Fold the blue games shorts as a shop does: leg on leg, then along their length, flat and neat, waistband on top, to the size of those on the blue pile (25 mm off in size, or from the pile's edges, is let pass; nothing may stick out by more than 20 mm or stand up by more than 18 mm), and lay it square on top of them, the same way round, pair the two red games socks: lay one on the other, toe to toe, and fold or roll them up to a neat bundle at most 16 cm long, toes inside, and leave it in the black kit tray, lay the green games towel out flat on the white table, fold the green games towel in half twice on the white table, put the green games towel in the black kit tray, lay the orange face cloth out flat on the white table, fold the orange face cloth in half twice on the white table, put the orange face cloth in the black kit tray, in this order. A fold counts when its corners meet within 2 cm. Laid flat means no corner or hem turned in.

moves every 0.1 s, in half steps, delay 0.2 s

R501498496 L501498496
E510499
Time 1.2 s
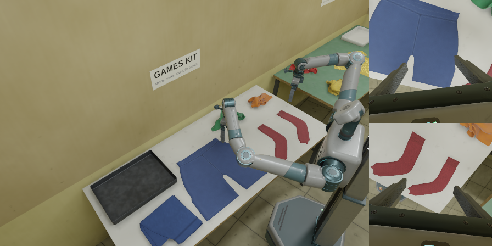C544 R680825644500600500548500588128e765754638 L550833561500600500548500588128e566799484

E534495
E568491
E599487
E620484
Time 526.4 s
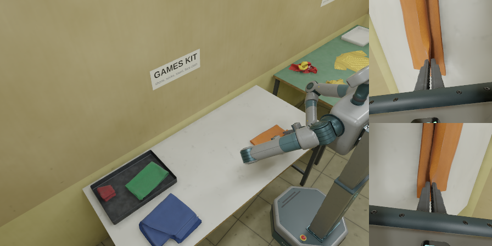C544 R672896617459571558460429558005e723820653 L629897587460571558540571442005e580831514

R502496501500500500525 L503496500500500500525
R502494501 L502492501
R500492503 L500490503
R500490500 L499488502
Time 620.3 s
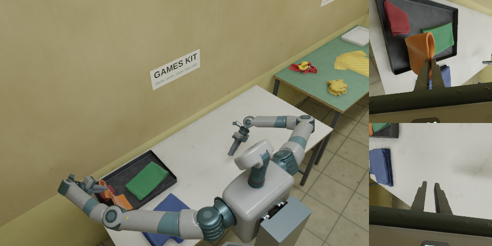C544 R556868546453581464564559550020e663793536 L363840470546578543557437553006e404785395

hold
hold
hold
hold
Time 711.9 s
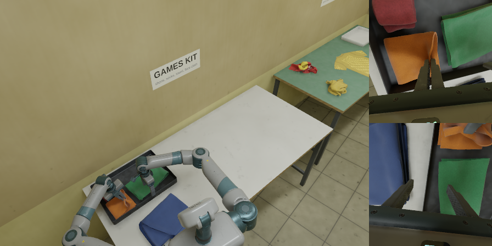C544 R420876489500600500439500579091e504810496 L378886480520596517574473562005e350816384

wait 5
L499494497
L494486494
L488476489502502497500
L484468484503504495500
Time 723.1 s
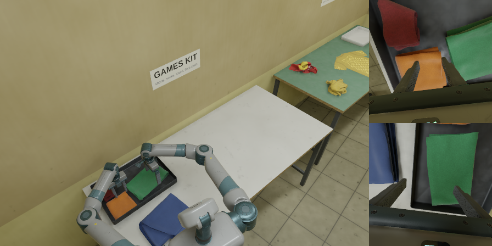C544 R425872511501600499439501579128e509806498 L371888491500600500580500560057e362812407

R502498501
L503498499500500500497
hold
L503498499500500500497
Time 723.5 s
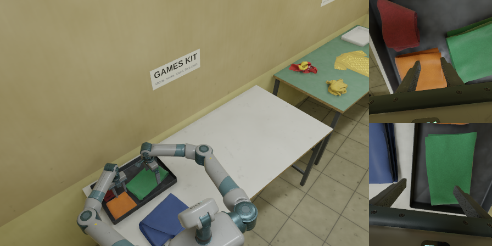C544 R425871512500600500439501579128e509806498 L371888491500600500580500560051e362813406

hold
L502498497500500500497
hold
L503498499500500500497
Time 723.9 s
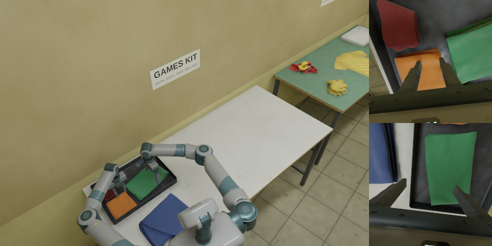C544 R425872512500600500439501579128e509806498 L371889491500600500580500560045e362813406

hold
L503498499500500500497
hold
L502496497500500500497
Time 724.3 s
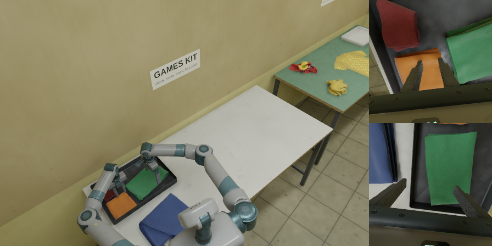C544 R425872512500600500439501579128e509806498 L371889491500600500580500560039e362813406

L501496498
L503496499499500502497
L503498499
L503500499500500500491
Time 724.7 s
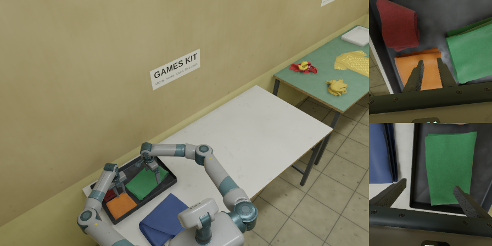C544 R425872512500600500439501579128e509806498 L371889491500600500580500560033e362813406

L504504500
L507510499
L507514499e508506507
L505516498e507506508
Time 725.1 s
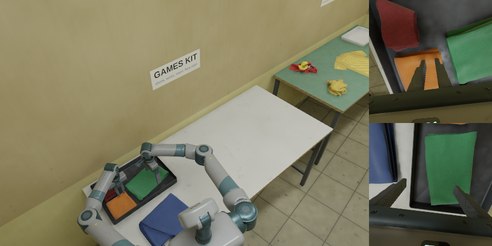C544 R425871512500600500439500579128e509806498 L371890492500600500580500560024e362813407

L504516500
L503516499
L503512499
hold
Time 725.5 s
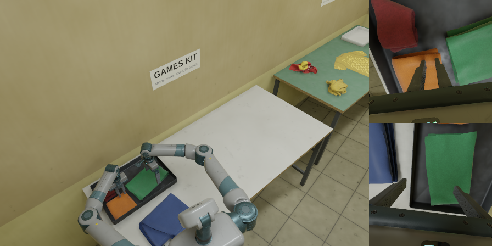C544 R425872512500600500439501579128e509806498 L372892492501600500580500560024e363814407

L502502501502502501500
L501500503
L500498504500504500500
L499496506500504500500
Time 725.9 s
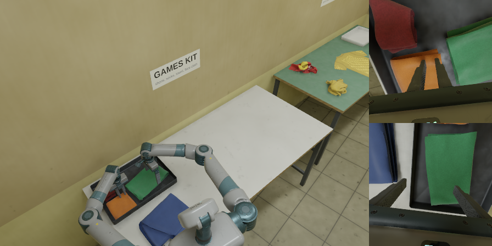C544 R425871512500600500439500579128e509806498 L372894492500600500580500560024e363815407

L499496506500506500500
L497496505499506502500
L497498505499506502500
L497498505502506501500
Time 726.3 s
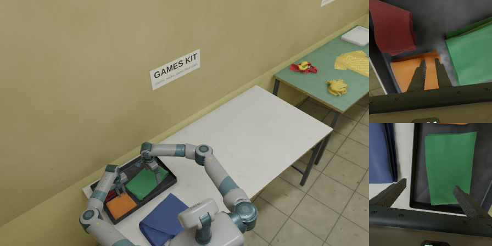C544 R425872512500600500439500579128e509806498 L371894493500600500582500557024e364815408

L500498504
L499496502
L500496500500502500500
hold
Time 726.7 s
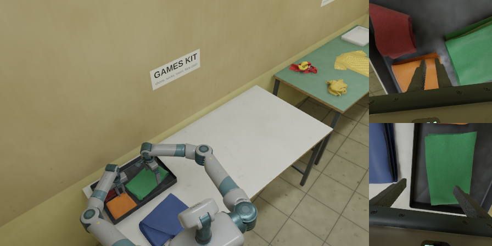C544 R425872512500600500439500579128e509806498 L370894494500600500583500555024e364815409

hold
L503498499
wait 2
L503500499
L503502499
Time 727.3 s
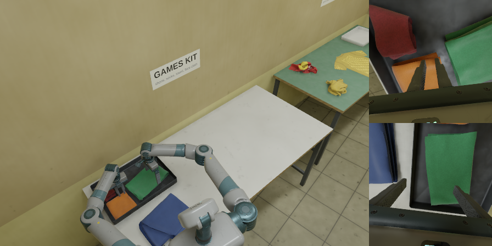C544 R425872512500600500439501579128e509806498 L370894494500600500584500555024e365815409

L503504499
hold
hold
L499498502500502500500
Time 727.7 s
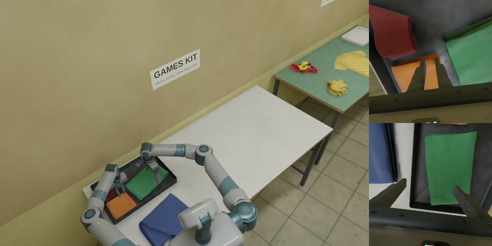C544 R425872512500600500439501579128e509806498 L370895494500600500584500555024e365815409

L498498503
L499498506500504500500
L500498504
L500498504500504500500
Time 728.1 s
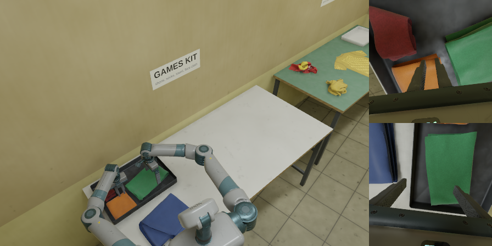C544 R425871512500600500439500579128e509806498 L370895495500600500584500554024e365815410

L499498502
L499498502
hold
hold
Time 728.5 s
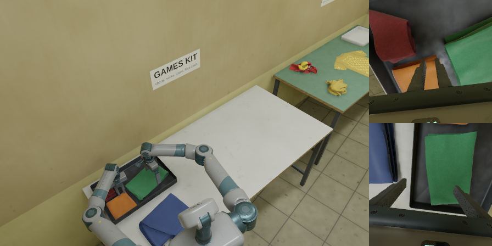C544 R425872512500600500439500579128e509806498 L370895496501600500585500552024e366816411

hold
L501490498501502503505
L503482499
L505472498497500505496
L512464500494500510500
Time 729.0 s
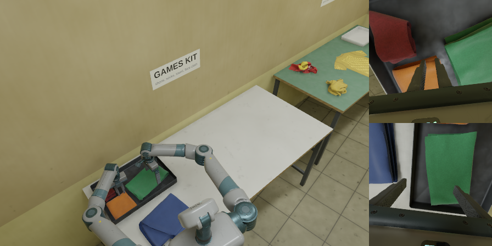C544 R425872512500600500439501579128e509806498 L369895496500600500585500552029e366816411

L518460501488500516500
L520462502488500521500
L515472502491500516500
hold
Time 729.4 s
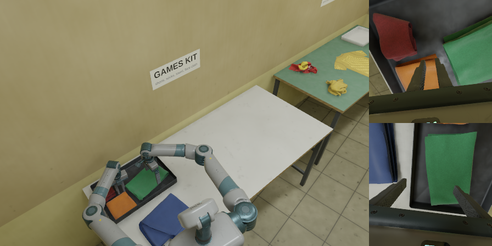C544 R425871512500600500439501579128e509806498 L370890496495600497585506552025e368812413

L504494497498500503500
hold
hold
hold
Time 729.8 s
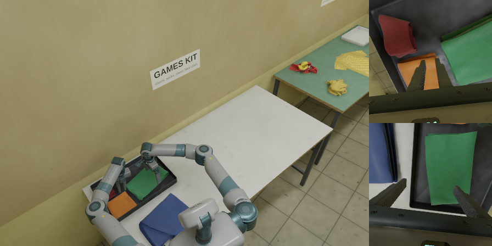C544 R425872512500600500439501579128e509806498 L372887497488599493585514551025e370810416

R510496499502502501500 L505496498499500502500
R518494501502504501500 L507498499498500503500
R535490503500508500500 L510498499495500509500
R549486507499512502500e543496517 L514496499493502512500
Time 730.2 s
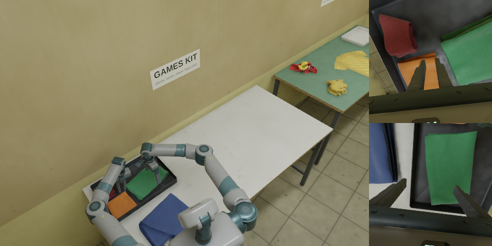C544 R426871512500600500440500580128e510806499 L372887497487599493585515551025e371810417

R565484511499516502500e561490523 L518496501490502517500
R576482513500518500500e572492522 L521496500487502518500
R583482512500518500500e572494522 L521498500487502520500
R583480512498520499500 L519498499488502521500
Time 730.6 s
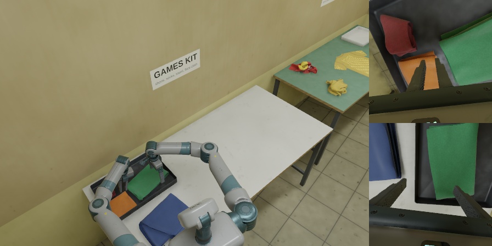C544 R435869514499600500447499585128e520805502 L375887497479597488583524549025e375809421

R583480512498520499500 L517500498488502521500
R582480514498520499500 L513498498488502521500
R582480514500520500500 L511498497488502521500
R583480512500520500500 L511498497487502523500
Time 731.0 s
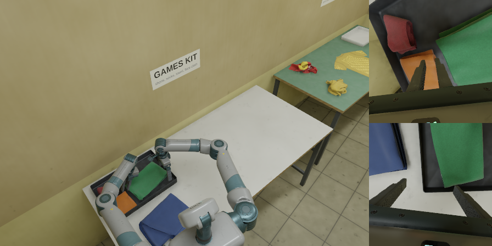C544 R447866516499600500456500590128e531804505 L377887497469593482581536547025e380809426

R583480512498518499500 L506500497487502523500e556502536
R583480512498518499500 L506500497487502523500
R583480512499520497500 L502502497488502521500
R583480512499520497500 L502508497488500521500
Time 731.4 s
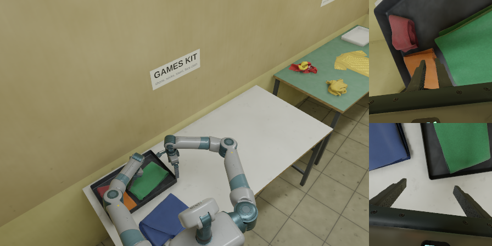C544 R461863518499600500466500594128e544803507 L379887497457587476576549543025e388809431

R580480513500520500500 L498514495488500521500
R580480513500518500500e571490496 L499518497488500521500
R574482512500518500500e565488495 L497520496489500519500
R566484509498516499500 L498520495490500517500
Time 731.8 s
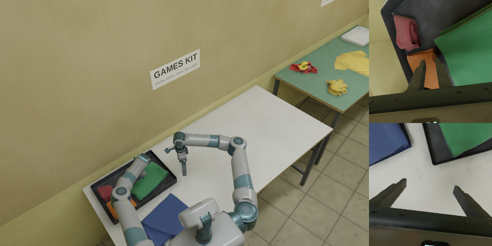C544 R475860521499600500478500597128e557802507 L379889497447579470569561538025e397811436

R550486505498512499500 L498516495494500515500
R533490502501508498500 L497510496
R518494501501504498500
L498500495499500502500
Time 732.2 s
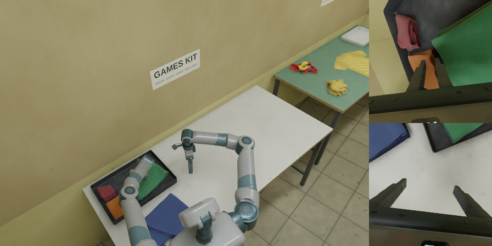C544 R486858523499600500486500599128e568800506 L378892497439572466562570535025e405816439

hold
hold
hold
hold
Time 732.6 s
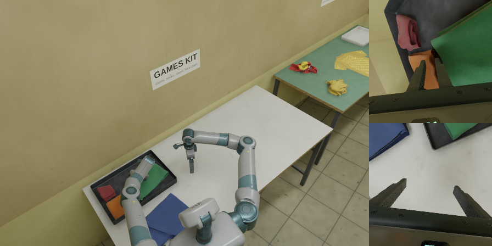C544 R487858523500600500487500599128e570800505 L378892497438571465562571535025e407817440

R497496496
R496496495 L497498494
L498500492
R496498495
L498498495
hold
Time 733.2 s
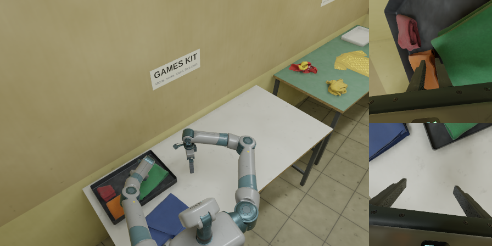C544 R487858523500600500487500599128e570800505 L378893497438571465562571535025e406817440

hold
L498498495510500506500
L495498493521500512500
L493500492528500516500
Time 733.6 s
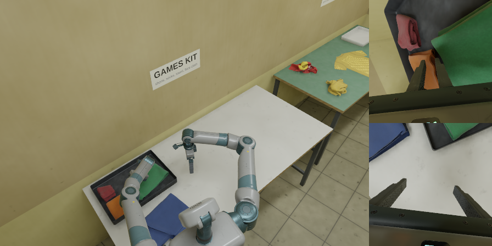C544 R487858523500600500487500599128e570800505 L378893496438571465561571535025e406817440

L491500491528500516500
L491500491521500512500
L490498490
L488498489
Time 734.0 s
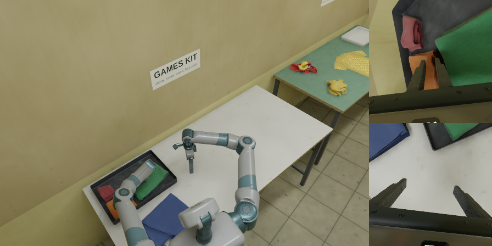C544 R487858523500600500487500599128e570800505 L377893495431569477555570546025e397815435

L486498488
L486496488
L485496487
L486494488
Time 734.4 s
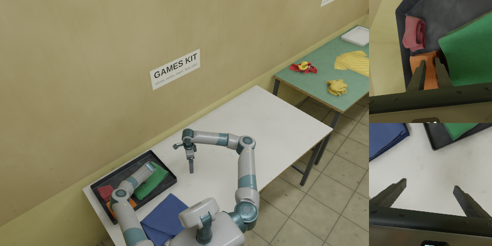C544 R487858523500600500487500599128e570800505 L375893494431569478554569547025e394814434

L488496489
L493496492
hold
hold
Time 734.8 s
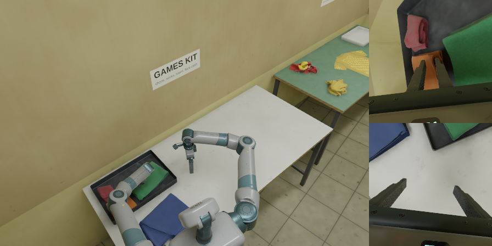C544 R487858523500600500487500599128e570800505 L373892493431569478554569547025e392814433

hold
L498496495
L498492495
L497490496
L497490496
hold
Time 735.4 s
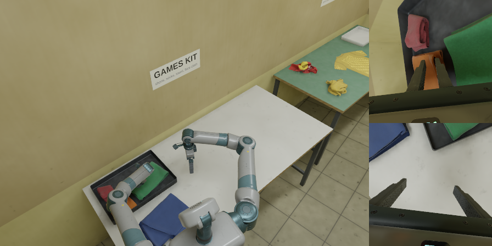C544 R487858523500600500487500599128e570800505 L373892492431569478554569547025e391813432

hold
hold
L499498497500500500497
L501500498
L503500499500500500497
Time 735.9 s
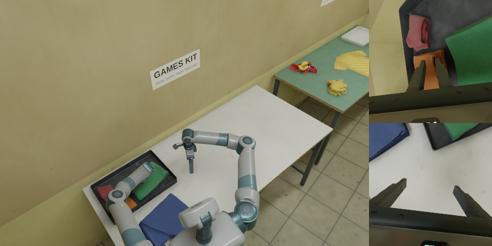C544 R487858523500600500487500599128e570800505 L372891492431569478554569547025e391813432

L503502499501500498497
L503502499501500498497
L501502498500500500497
L501502498500500500497
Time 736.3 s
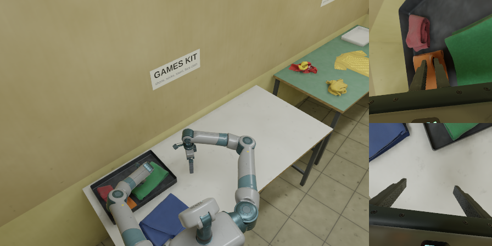C544 R487858523500600500487500599128e570800505 L373891493431569478554569547019e391813433

L501500498500500500497
L503500499500500500497
L503500499500500500497e512498507
L503502499500500500497
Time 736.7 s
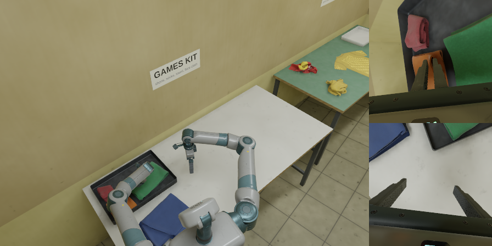C544 R487858523500600500487500599128e570800505 L373892493431569478554569547013e392814433

hold
L503502499500500500497
L503502499
hold
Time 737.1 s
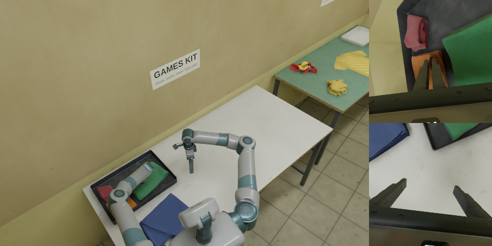C544 R487858523500600500487500599128e570800505 L373892493431569478554569547003e393813434

hold
L499498497
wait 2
L501496498
L501492498
L503488499
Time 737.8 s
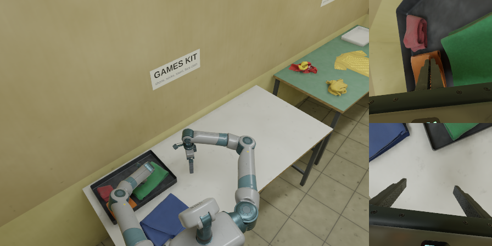C544 R487858523500600500487500599128e570800505 L374893494431569478554570547003e393813434

L503484502
L503480504
L503478504
L500478504
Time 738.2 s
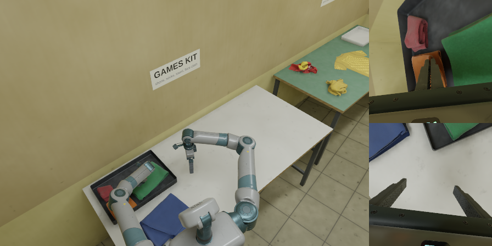C544 R487858523500600500487500599128e570800505 L374891494431569478554570547003e394813434

L497480505
L497484505
L498488503
hold
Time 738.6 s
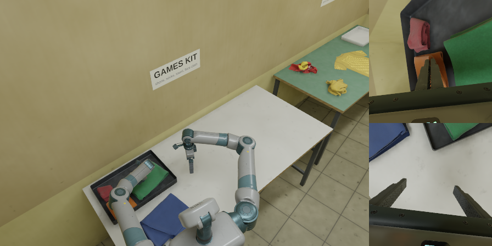C544 R487858523500600500487500599128e570800505 L374888495431569478554570547003e394811434

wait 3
L499500497
L499504497
L498510499
L498514499
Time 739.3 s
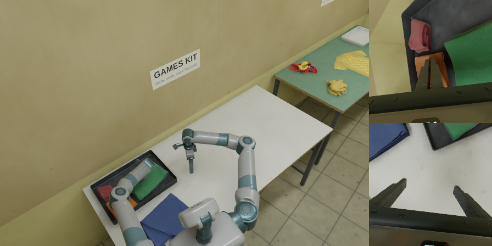C544 R487858523500600500487500599128e570800505 L374887496431569478554570547003e395811435

L499516502
L499516502
L500512500
L498508499
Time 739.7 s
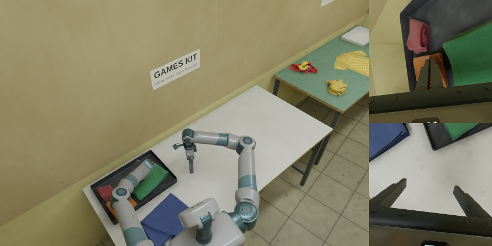C544 R487858523500600500487500599128e570800505 L374889496431569478554570547003e395812435

L499504497503502499500
L499502497
hold
L499498497500500500500
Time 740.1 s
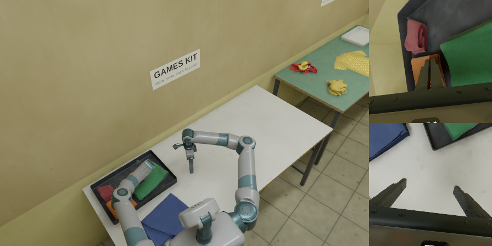C544 R487858523500600500487500599128e570800505 L374891497431569478554570547003e396814435

hold
hold
hold
L498496495500500500515
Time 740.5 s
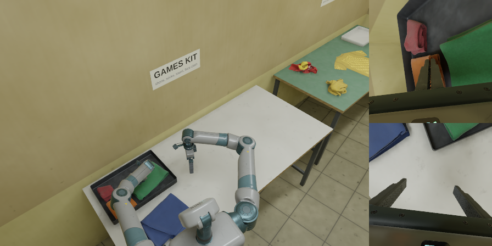C544 R487858523500600500487500599128e570800505 L374891497431569478555569547003e396814435

L497494494
L497492494
hold
L504494500
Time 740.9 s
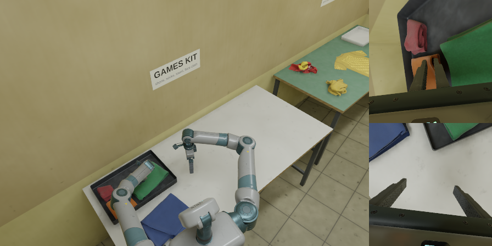C544 R487858523500600500487500599128e570800505 L374891497431569478555569547018e396814435

L513494505
L520488509
L524482511
L525468509
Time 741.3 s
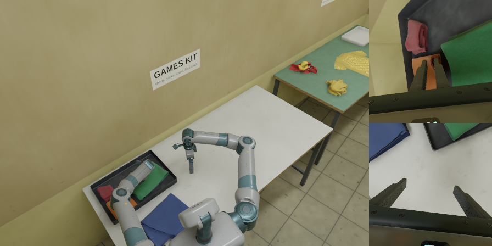C544 R487858523500600500487500599128e570800505 L374890497431569478555569547018e396813435

L523460504
L516466500
L508480498
hold
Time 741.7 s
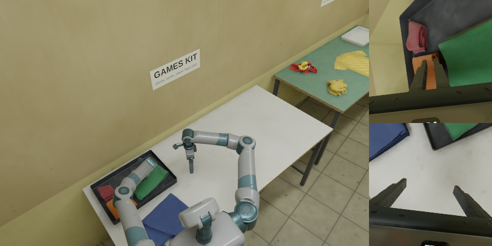C544 R487858523500600500487500599128e570800505 L379886499431569478555569547018e399811437

hold
hold
hold
L500494496500500496540
L502490492500500491540
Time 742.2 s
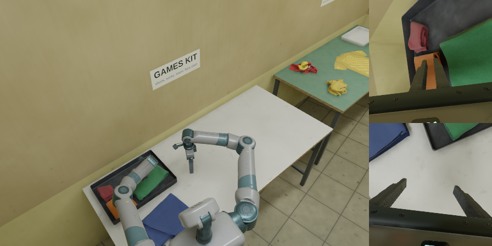C544 R487858523500600500487500599128e570800505 L379884499431569478555569547018e399810437

L502484488500498484540e483482493
L504478481498498476540
L505472475498498467540
L507468472497498460529
